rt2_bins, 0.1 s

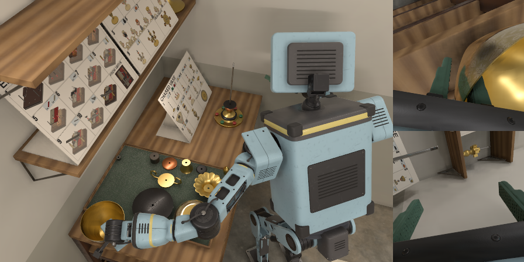R 477 -34 341, 62 70 34, -23 -25 94, 110. L 34 851 50, 36 16 -92, 84 37 40, 21. Base. Camera -591 700 1274, 64 -21 -74, -32 -95 -1

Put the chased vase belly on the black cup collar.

0 128 128 128 128 128 128 1 129 128 128 128 128 128 254 128 128 128
